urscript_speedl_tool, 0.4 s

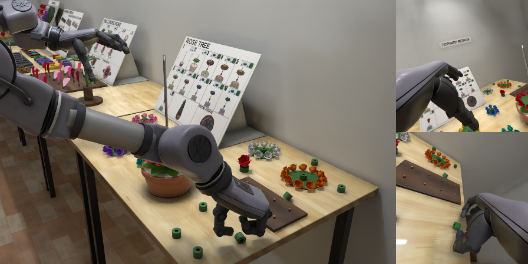R 83 447 557, -1 100 0, 99 1 16, 18, tips 16 23 108, 23 69 109, 5 44 74, -11 40 65, -27 37 59. L -240 211 970, 65 75 -16, -74 56 -37, 96, tips 15 12 123, 26 -105 124, 5 -106 125, -16 -106 122, -40 -102 103. Base. Camera 468, 0 39 92, 100 0 0

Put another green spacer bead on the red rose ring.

speedl(in_tool([-0.001, -0.002, 0.030, 0.00, 0.00, 0.00]), a=5) # right
rq_move(210) # right
set_thumb([0.000, -0.006, 0.002]) # right
set_index([0.001, 0.007, 0.004]) # right
set_middle([0.000, 0.000, 0.000]) # right
set_ring([0.000, 0.000, 0.000]) # right
set_little([0.000, 0.000, 0.004]) # right
speedl(in_tool([0.000, 0.000, 0.000, 0.00, 0.00, 0.00]), a=5) # left
rq_move(0) # left
set_thumb([0.000, 0.000, 0.000]) # left
set_index([0.000, 0.000, 0.000]) # left
set_middle([0.000, 0.000, 0.000]) # left
set_ring([0.000, 0.000, 0.000]) # left
set_little([0.000, 0.000, 0.000]) # left
set_base([0.000, 0.000, 0.000])
